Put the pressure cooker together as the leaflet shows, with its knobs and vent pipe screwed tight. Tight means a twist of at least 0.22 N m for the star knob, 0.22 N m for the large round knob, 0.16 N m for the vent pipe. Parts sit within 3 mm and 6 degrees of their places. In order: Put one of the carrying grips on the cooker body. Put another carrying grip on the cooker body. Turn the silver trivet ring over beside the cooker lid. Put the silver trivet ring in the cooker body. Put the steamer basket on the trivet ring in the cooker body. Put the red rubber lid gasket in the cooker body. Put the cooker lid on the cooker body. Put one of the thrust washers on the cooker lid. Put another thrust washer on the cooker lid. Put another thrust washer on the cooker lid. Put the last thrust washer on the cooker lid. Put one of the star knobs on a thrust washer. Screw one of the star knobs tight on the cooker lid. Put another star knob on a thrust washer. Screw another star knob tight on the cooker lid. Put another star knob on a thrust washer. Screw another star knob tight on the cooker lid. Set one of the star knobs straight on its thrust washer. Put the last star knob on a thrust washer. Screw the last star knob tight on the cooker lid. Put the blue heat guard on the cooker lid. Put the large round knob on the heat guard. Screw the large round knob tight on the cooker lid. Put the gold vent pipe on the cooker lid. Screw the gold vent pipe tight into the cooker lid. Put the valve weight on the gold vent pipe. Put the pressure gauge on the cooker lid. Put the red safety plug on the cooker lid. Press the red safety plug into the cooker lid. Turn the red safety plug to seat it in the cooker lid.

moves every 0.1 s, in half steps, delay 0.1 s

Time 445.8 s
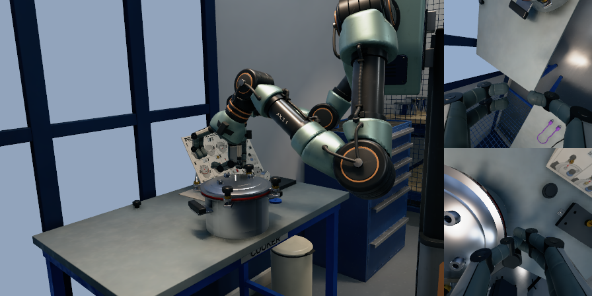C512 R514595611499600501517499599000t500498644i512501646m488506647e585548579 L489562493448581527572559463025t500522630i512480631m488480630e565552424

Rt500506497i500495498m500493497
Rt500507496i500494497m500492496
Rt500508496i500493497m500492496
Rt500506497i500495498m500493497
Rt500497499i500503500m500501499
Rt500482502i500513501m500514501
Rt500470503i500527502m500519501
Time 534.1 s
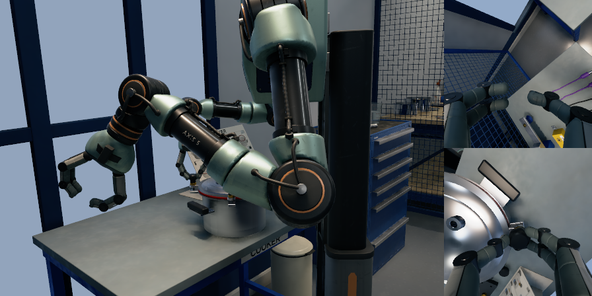C512 R472594580499600499401499516021t500481644i512518646m488519646e547542600 L433562426442581504581559495025t500522630i512480631m488480630e530552393

R500506500500524500500
R500506500
hold
Rt500512496i500490497
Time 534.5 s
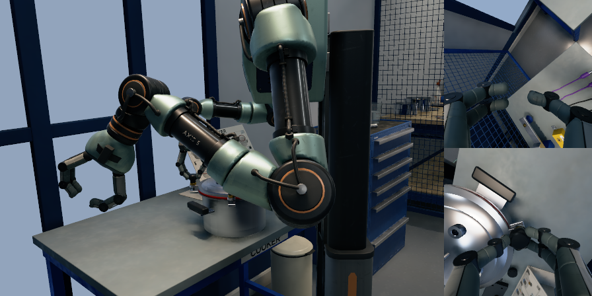C512 R472594580499600499404499529021t500481644i512519646m488519646e547542600 L433562426442581504581559495025t500522630i512480631m488480630e530552393

hold
hold
hold
Rt500513496
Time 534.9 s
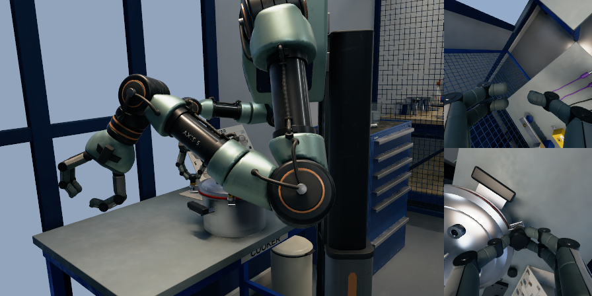C512 R472594580499600499404499530021t500481644i512519646m488519646e547542600 L433562426442581504581559495025t500522630i512480631m488480630e530552393

Rm500489497
hold
Rm500490497
Rt500512496
Ri500491498m500491497
R500504500500504500500t500511497i500492498
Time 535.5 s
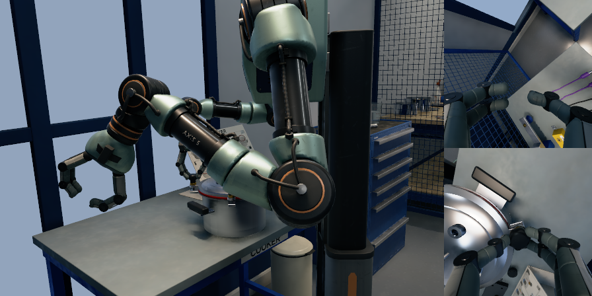C512 R472594580499600499404499529020t500481644i512518646m488519646e547542600 L433562426442581504581559495025t500522630i512480631m488480630e530552393

R500504500500516500500
R500506502500528500500
R500506502500522500500
hold
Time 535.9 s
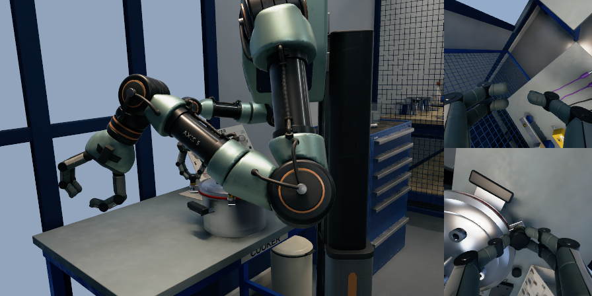C512 R472594580499600499408499539021t500481645i512518646m488519646e547542600 L433562426442581504581559495025t500522630i512480631m488480630e530552393

Rm500491498
R502504500500502500500t500511496i500493498m500492498
Rt500510497
hold
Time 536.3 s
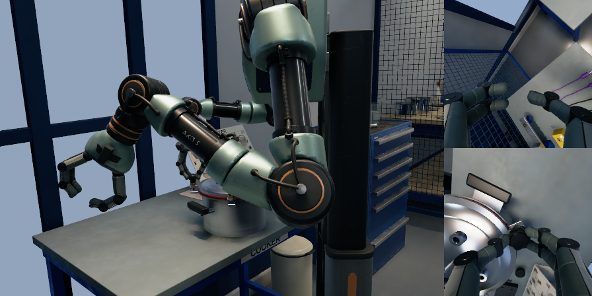C512 R472594580499600499409499542021t500481645i512519646m488519646e547542600 L433562426442581504581559495025t500522630i512480631m488480630e530552393

hold
Rt500510497
Rm500491498
hold
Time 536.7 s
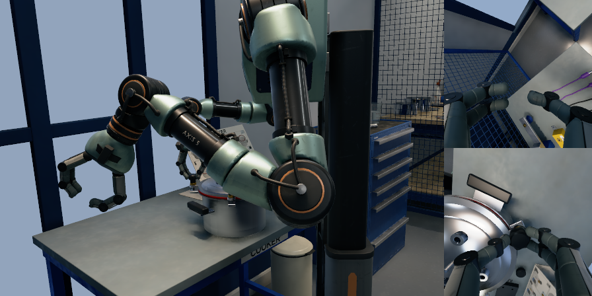C512 R472594580499600499409499542021t500481645i512519646m488520646e547542600 L433562426442581504581559495025t500522630i512480631m488480630e530552393

Rt500510497
R500506502
hold
Rt500510497
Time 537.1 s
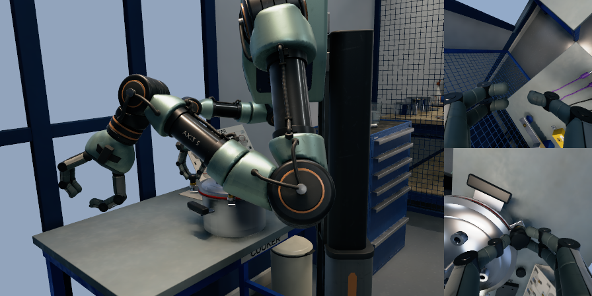C512 R472593580499600499409499542021t500481645i512520646m488520647e547542600 L433562426442581504581559495025t500522630i512480631m488480630e530552393

R500506500500506500500t500510497
R500504500500520500500t500509497m500492498
R500506500500528500500
R500506502500520500500
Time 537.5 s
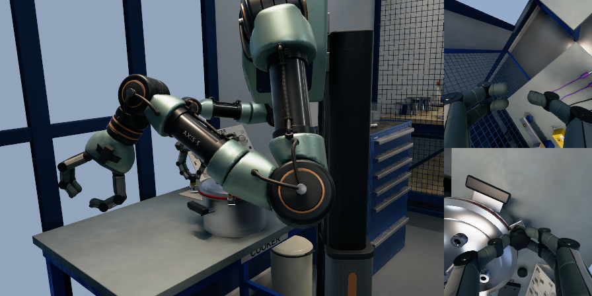C512 R472594580499600499412499548021t500481645i512519646m488520646e547542600 L433562426442581504581559495025t500522630i512480631m488480630e530552393

hold
hold
hold
Rt500511497
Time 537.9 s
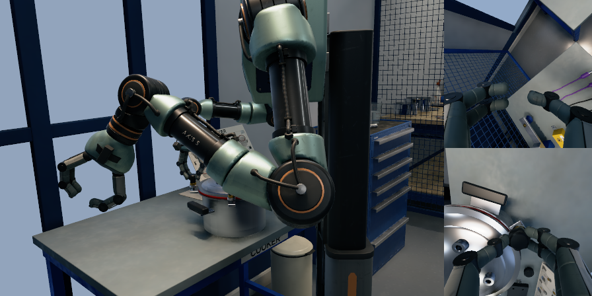C512 R472594580499600499416499555021t500480645i512518646m488519646e547542600 L433562426442581504581559495025t500522630i512480631m488480630e530552393

Rm500491497
hold
Rt500510497
Rt500510497m500492498
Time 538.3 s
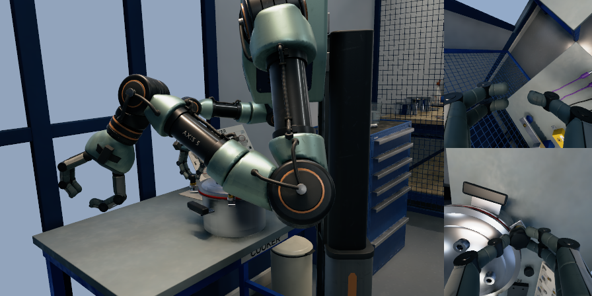C512 R472594580499600500416499555021t500481645i512519646m488519646e547542600 L433562426442581504581559495025t500522630i512480631m488480630e530552393

R500506500
hold
hold
hold
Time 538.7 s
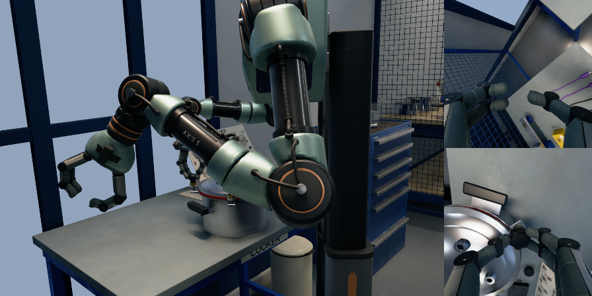C512 R472593580499600500416499555021t500481645i512519646m488519646e547542600 L433562426442581504581559495025t500522630i512480631m488480630e530552393

R500506500500516500500
R500506500500530500500
R500506500500524500500
hold
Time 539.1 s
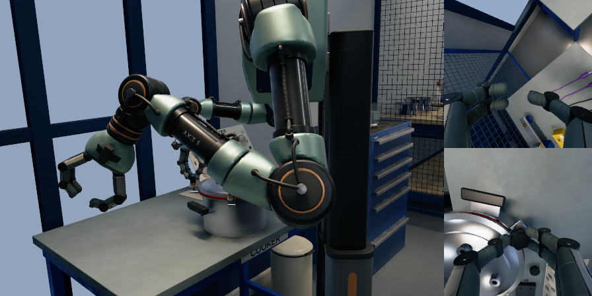C512 R472594579499600500424499565021t500481645i512519646m488520646e547542600 L433562426442581504581559495025t500522630i512480631m488480630e530552393

R500506502
hold
hold
hold
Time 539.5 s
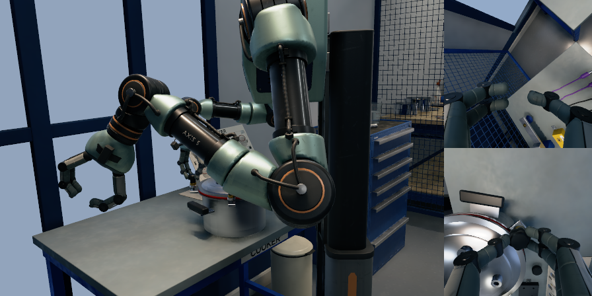C512 R472594579499600500425499566021t500481644i512519646m488520646e547542599 L433562426442581504581559495025t500522630i512480631m488480630e530552393

hold
hold
hold
hold
hold
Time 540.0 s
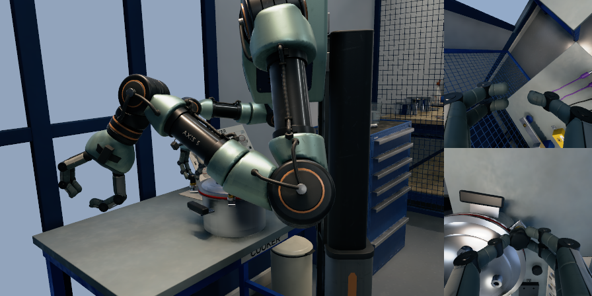C512 R472594579499600500425499566021t500481644i512519646m488520646e547542599 L433562426442581504581559495025t500522630i512480631m488480630e530552393

hold
hold
hold
R500506500500516500500t500510497
R500506500500530500500
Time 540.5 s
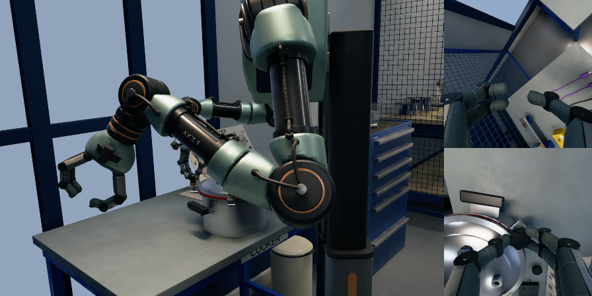C512 R472594579499600500425499566021t500481644i512519646m488520646e547542599 L433562426442581504581559495025t500522630i512480631m488480630e530552393

R500506500500524500500
hold
R500506502m500490497
hold
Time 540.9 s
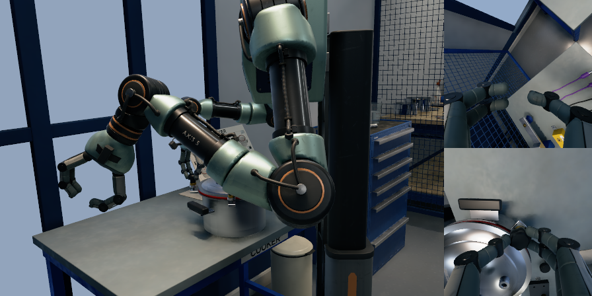C512 R472593579499600500434499575021t500481644i512519646m488521646e547543599 L433562426442581504581559495025t500522630i512480631m488480630e530552393

hold
hold
Ri500491497
Rm500490498
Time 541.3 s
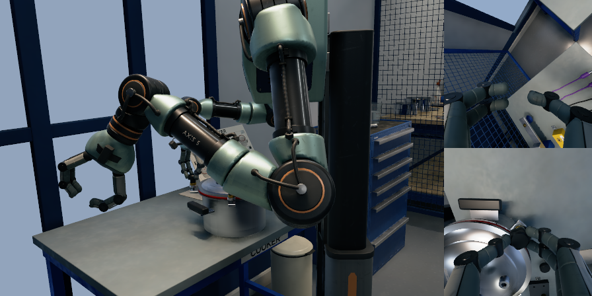C512 R472593579499600500434499575021t500481644i512519646m488520646e547542599 L433562426442581504581559495025t500522630i512480631m488480630e530552393

Rt500511496i500490497m500489497
hold
hold
hold
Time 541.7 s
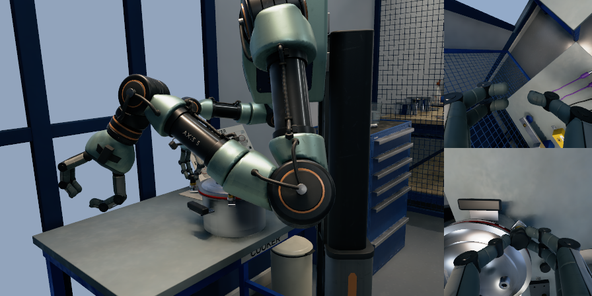C512 R472594579499600500435499576021t500481644i512519646m488520646e547543599 L433562426442581504581559495025t500522630i512480631m488480630e530552393

Rt500512496i500490497m500489497
R500504500498504500500
R500506500498516500500m500489497
R500504502500528500500t500513496
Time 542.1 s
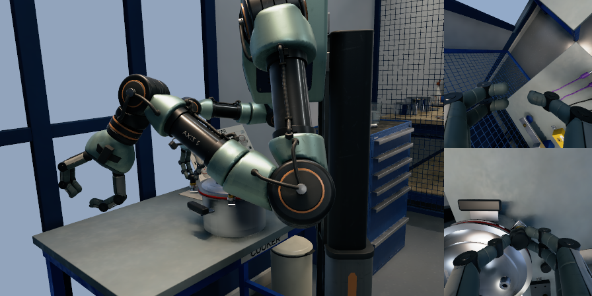C512 R472593579499600499436500577021t500482644i512520646m488520646e547542599 L433562426442581504581559495025t500522630i512480631m488480630e530552393

R500506502500524502500t500512496
hold
hold
R500508500502504500500t500512496m500489497
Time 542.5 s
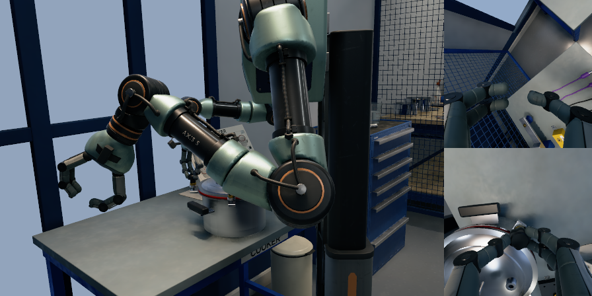C512 R472594579498600499445500583021t500481644i512519646m488520646e547541601 L433562426442581504581559495025t500522630i512480631m488480630e530552393

hold
hold
R500504502
Rm500489497
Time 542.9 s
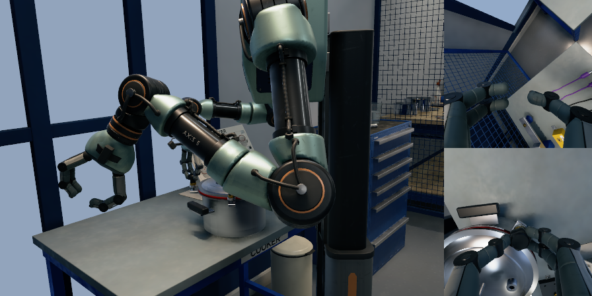C512 R472594579498600500446499584021t500482644i512519646m488520646e547542600 L433562426442581504581559495025t500522630i512480631m488480630e530552393

hold
hold
hold
hold
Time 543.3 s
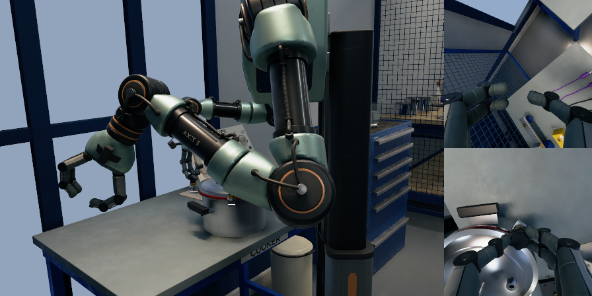C512 R472594579498600500446499584020t500481644i512519646m488519646e547542600 L433562426442581504581559495025t500522630i512480631m488480630e530552393

hold
R500504500
hold
hold
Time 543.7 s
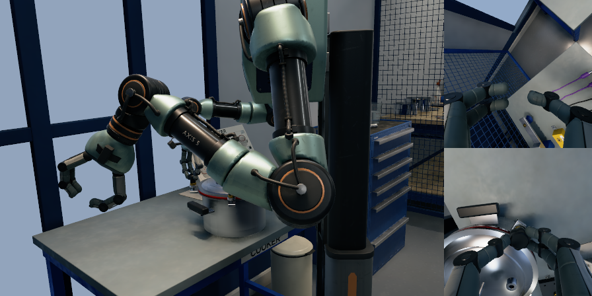C512 R472594579498600500446499584021t500481644i512519646m488519646e547542600 L433562426442581504581559495025t500522630i512480631m488480630e530552393

hold
R500506500500516500500
R500508500500530500500
R500508500500526500500
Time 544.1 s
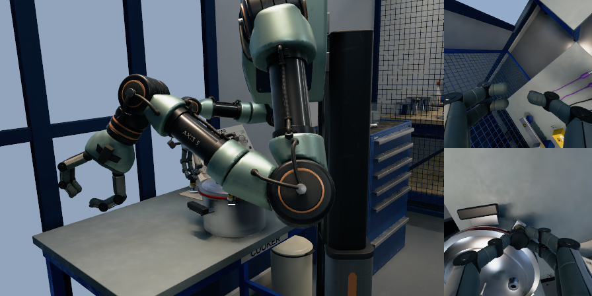C512 R472594579498600500451499587021t500482644i512519646m488520646e547542600 L433562426442581504581559495025t500522630i512480631m488480630e530552393

hold
hold
hold
hold
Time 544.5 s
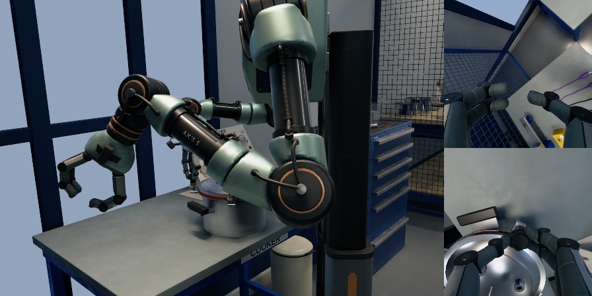C512 R472594579498600500458499591020t500482644i512518646m488520646e547543599 L433562426442581504581559495025t500522630i512480631m488480630e530552393

hold
hold
hold
hold
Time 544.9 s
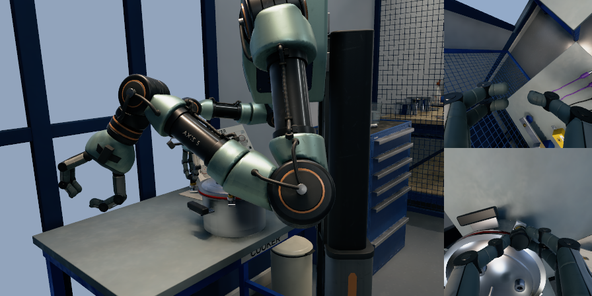C512 R472594579498600500458499591020t500482644i512519646m488520646e547543599 L433562426442581504581559495025t500522630i512480631m488480630e530552393

hold
hold
hold
hold
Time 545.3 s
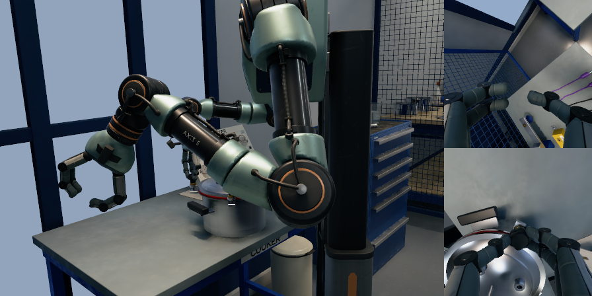C512 R472594579498600500458499591020t500482644i512519646m488520646e547542600 L433562426442581504581559495025t500522630i512480631m488480630e530552393

R500504500500516500500
R500504500500530500500
R500504500498524500500
R500504502
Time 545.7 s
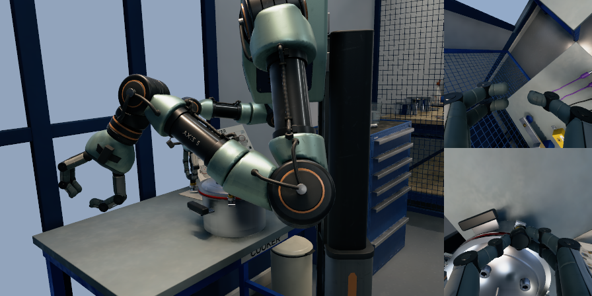C512 R472594579498600500469499595021t500482644i512519646m488521646e547543599 L433562426442581504581559495025t500522630i512480631m488480630e530552393

R500504502500504500500
hold
hold
hold
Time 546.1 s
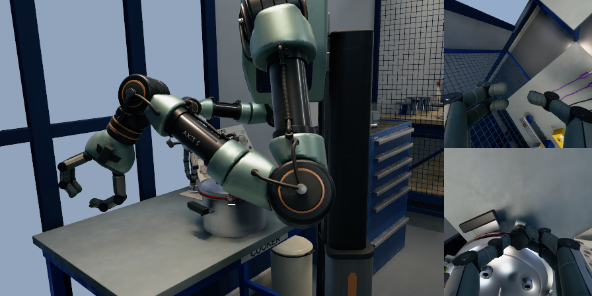C512 R472593579498600500471499596021t500482644i512519646m488520646e547542600 L433562426442581504581559495025t500522630i512480631m488480630e530552393

hold
hold
hold
hold
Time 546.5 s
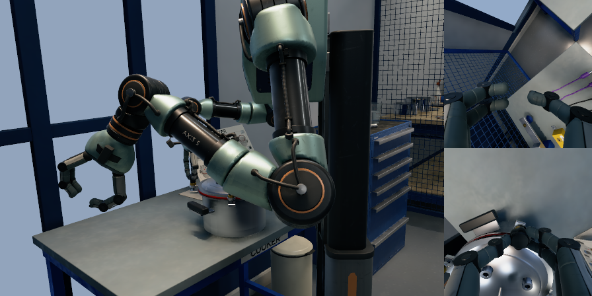C512 R472594579498600500471499596020t500482644i512519646m488520646e547542600 L433562426442581504581559495025t500522630i512480631m488480630e530552393

Rt500511497
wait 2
Ri500490497
R500506500500504500500t500510496i500491497m500490497
R500504500500518500500t500510497i500492498
R500504502500528500500i500491498
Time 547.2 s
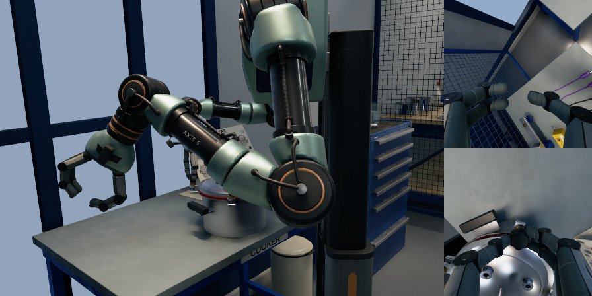C512 R472594579498600500473499596021t500482644i512519646m488520646e547542599 L433562426442581504581559495025t500522630i512480631m488480630e530552393

R500504502500522500500t500511497i500490498m500489497
R500504502
Ri500491497m500490497
Rt500510497i500492497
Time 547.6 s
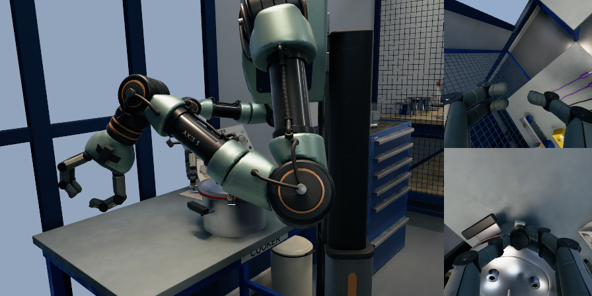C512 R472594579498600501485499599021t500481645i512519647m488520646e547542600 L433562426442581504581559495025t500522630i512480631m488480630e530552393

Rt500508498m500491498
Ri500492498
Rt500509497
hold
Rt500509497
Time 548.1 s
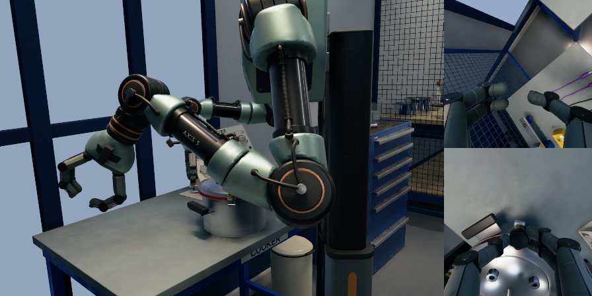C512 R472593579498600500485499599022t500481645i512519646m488520647e547542600 L433562426442581504581559495025t500522630i512480631m488480630e530552393

Ri500493498m500492498
Rt500508498
hold
hold
R500504500500516500500i500493498
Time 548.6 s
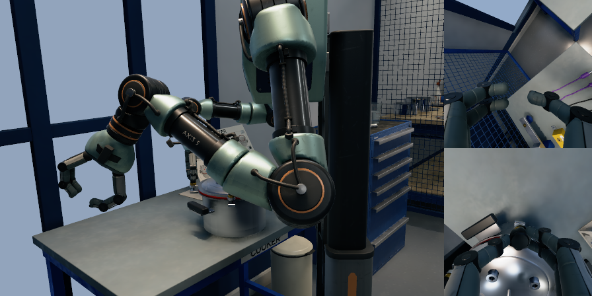C512 R472594579498600501485499599022t500481645i512520647m488520647e547542599 L433562426442581504581559495025t500522630i512480631m488480630e530552393

R500506500500530500500
R500506500500524500500m500492498
R500504500t500507498
hold
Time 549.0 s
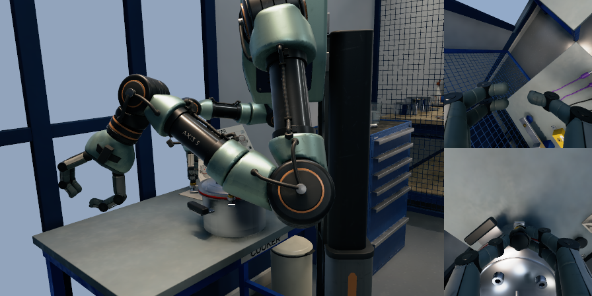C512 R471594579499600501498499600021t500481645i512519646m488520647e547543599 L433562426442581504581559495025t500522630i512480631m488480630e530552393

Ri500494498
hold
hold
Rt500508498
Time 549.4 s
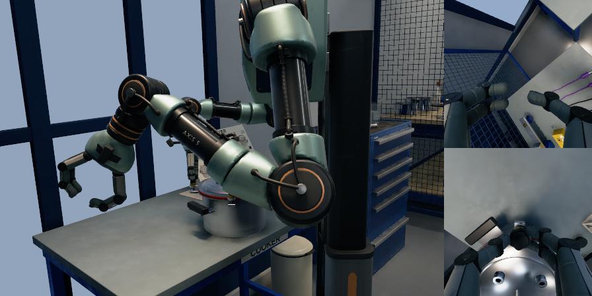C512 R471594579499600501498499600022t500481645i512520646m488521647e547543599 L433562426442581504581559495025t500522630i512480631m488480630e530552393

Rt500509497i500492498m500491497
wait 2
R500504502500502500500t500509497i500491497m500490497
Rt500510497i500490497m500489497
Rt500511496i500489497
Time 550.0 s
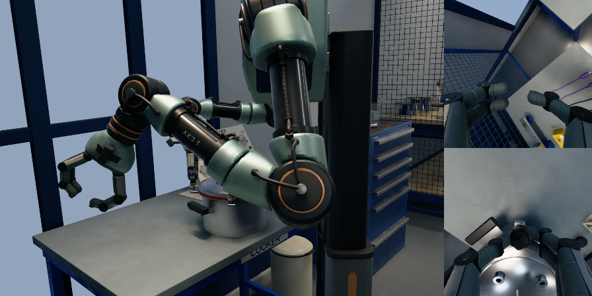C512 R471594579499600501498499600021t500482644i512520646m488521646e547542599 L433562426442581504581559495025t500522630i512480631m488480630e530552393

Rm500489497
hold
R500506500500508500500
R500506500500524500500
R500506500500528500500t500511497
R500504500500518500500
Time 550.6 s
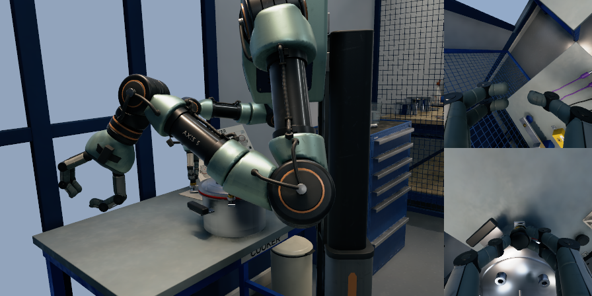C512 R471594578499600501506499600021t500482644i512519646m488521646e547543599 L433562426442581504581559495025t500522630i512480631m488480630e530552393

Rm500488497
hold
Rt500510497i500490497m500488497
Rt500509497i500491497m500489497
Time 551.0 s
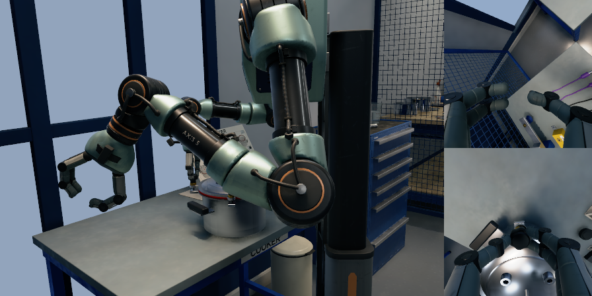C512 R471593578499600501512499599021t500482644i512520647m488521647e547543599 L433562426442581504581559495025t500522630i512480631m488480630e530552393

Rm500490497
Rt500508497
hold
Rt500510497i500490497m500489497
Rt500512497i500489497m500488497
